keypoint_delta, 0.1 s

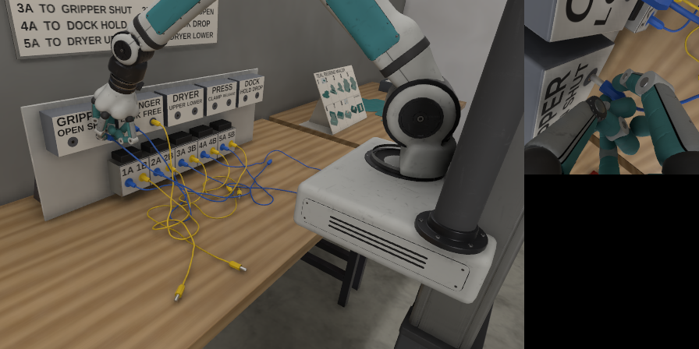R -359 362 869, -37 91 18, 38 32 -87, 26, tips 0 28 99, 15 -5 147, 16 22 108, -8 1 142, 15 4 119. Base. Camera 593, 4 45 89, 100 -9 0

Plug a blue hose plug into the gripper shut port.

R500498500498499504501502496t500499501i481506488m500500500r514492490l501501497 B500500500
